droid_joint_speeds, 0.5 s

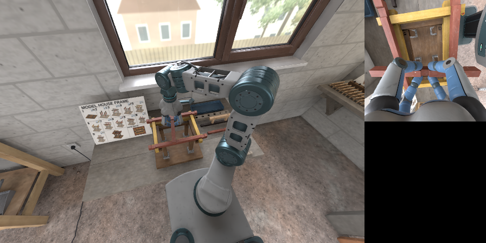R joints 43 -84 0 109 1 71 -87, 422 94 315, 0 -1 -100, -60 80 0, 26, tips 0 -22 156, 22 0 157, 0 23 157, -22 0 157. Torso joints 583. Base. Head -14 52. Camera 14 145 829, 60 -15 -78, -25 -97 0

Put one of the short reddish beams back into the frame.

[-0.23, -0.05, 0.25, -0.30, 0.00, 0.05, 0.04, 0.93, 0.000, 0.000, 0.000, 0.000, 0.000, 0.000, 0.002, 0.000, 0.000, 0.000, 0.000, 0.000, -0.005, 0.000, 0.000, 0.000, 0.00, 0.00]
